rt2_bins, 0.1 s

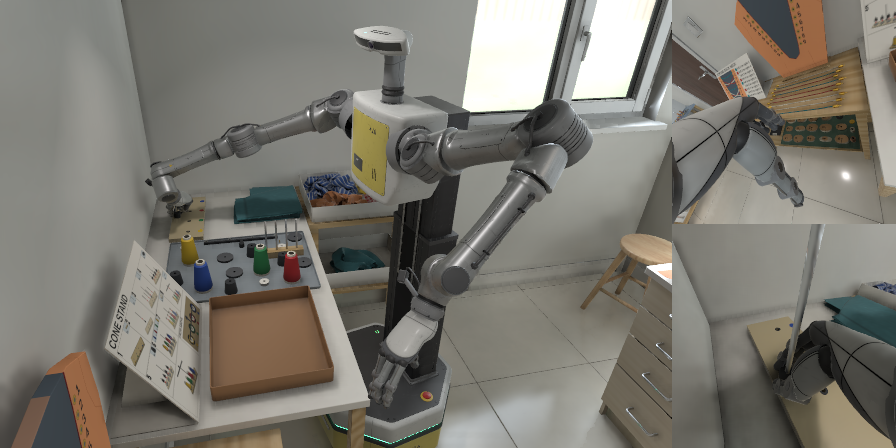R 652 -624 39, 26 -40 -88, -84 -54 0, 17, tips 16 34 133, 26 62 135, 9 73 136, -11 46 60. L 378 618 213, 0 0 -100, -92 -40 0, 104, tips 9 10 133, 25 -112 135, 6 -113 135, -11 -113 131. Base. Camera 784 1188 948, -37 -79 -49, -91 42 2

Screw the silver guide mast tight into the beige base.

0 128 128 128 128 128 128 184 127 125 128 129 135 128 127 132 127 128 127 131 128 128 128 128 128 128 0 128 128 128 128 128 128 128 128 128 128 128 128 128 128 128
